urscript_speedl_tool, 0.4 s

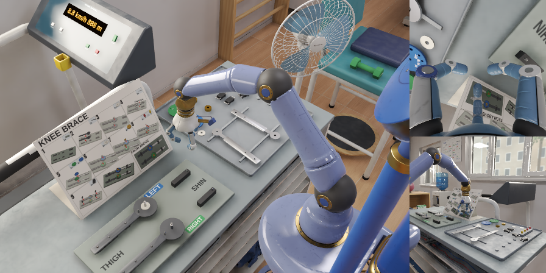R -55 1064 996, 0 100 0, -59 0 -81, 40, tips 0 -28 133, 24 13 132, -25 14 132. Base. Camera 1138, 1 72 69, 100 -1 0

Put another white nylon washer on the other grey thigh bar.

speedl(in_tool([-0.033, -0.174, 0.019, 0.00, 0.00, -0.05]), a=5)
rq_move(183)
set_thumb([0.000, 0.000, 0.000])
set_index([0.000, 0.000, 0.000])
set_middle([0.000, 0.000, 0.000])
set_base([0.000, 0.000, 0.000])
